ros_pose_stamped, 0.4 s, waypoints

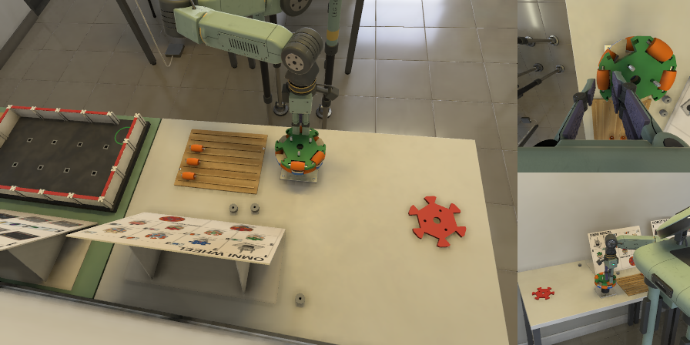R 627 79 128, 0 0 -100, 100 0 0, 27. Base. Camera 1153 135 838, -45 -18 -88, -17 98 -12
pose: {position: {x: 0.6268, y: 0.0794, z: 0.1279}, orientation: {x: 0.706, y: 0.709, z: 0.001, w: 0.001}}
gripper: {position: 0.0273}
base: {forward: 0.0000, left: 0.0000, turn_left: 0.000}

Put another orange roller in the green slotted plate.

pose: {position: {x: 0.6344, y: 0.0079, z: 0.1469}, orientation: {x: 0.704, y: 0.710, z: 0.002, w: 0.000}}
gripper: {position: 0.0354}
base: {forward: -0.0001, left: -0.0003, turn_left: 0.000}
